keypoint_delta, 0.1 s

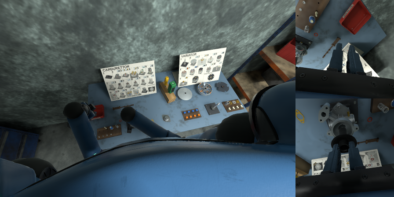R -114 753 256, -7 95 29, -98 -1 -21, 21. L -342 669 251, -12 94 32, -65 -32 69, 15. Base. Camera 930, 0 89 46, 100 0 0

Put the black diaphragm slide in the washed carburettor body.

R500507499493500499507501502 L500500500 B500500500
